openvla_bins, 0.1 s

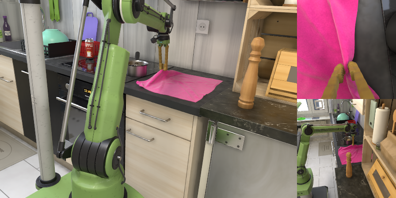R 86 -179 1421, 2 95 31, -81 -17 57, 8. Camera 1312, 5 -93 -36

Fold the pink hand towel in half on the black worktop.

133 124 122 129 127 130 22
